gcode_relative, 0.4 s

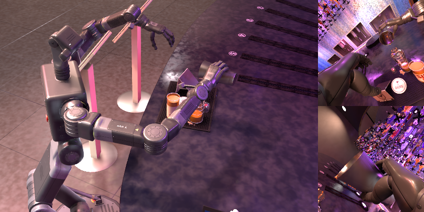R 701 -93 1298, 73 46 -51, 35 38 85, 65, tips 17 7 124, 21 88 125, 3 87 125, -13 86 122, -28 84 109. L 517 188 1331, 30 -20 -93, -77 52 -36, 73, tips 15 -5 125, 21 -93 126, 4 -94 125, -12 -95 122, -27 -95 107. Camera -56 -1394 2239, 27 75 -61, 95 -31 3

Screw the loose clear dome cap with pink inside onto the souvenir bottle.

T1 G91 G1 X-2.9 Y-13.0 Z-2.0 A11.9 B10.0 C2.7 S50.4
T2 G91 G1 X13.4 Y-11.6 Z-16.5 A0.5 B0.8 C-0.5 S79.4
T2 M100 (thumb) -1.4 22.0 -0.4
T2 M100 (index) 0.0 -8.9 -1.3
T2 M100 (middle) 0.0 -4.3 0.0
